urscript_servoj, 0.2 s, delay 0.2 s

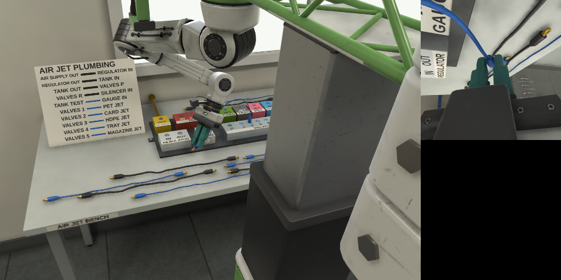R joints -38 83 134 126 -76 -87 -35, 496 26 69, -27 46 -85, -86 -51 -1, 12. Torso joints 486. Base. Camera -425 304 755, 77 -27 -57, -32 -95 2
servoj([-0.6578, 1.4522, 2.3310, 2.1994, -1.3186, -1.5162, -0.6142])
rq_move(222)
set_torso([0.486])
set_base([0.000, 0.000, 0.0000])

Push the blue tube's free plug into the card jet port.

servoj([-0.7708, 1.4845, 2.0922, 2.2850, -1.2297, -1.3343, -0.7120])
rq_move(255)
set_base([0.000, 0.000, 0.0001])
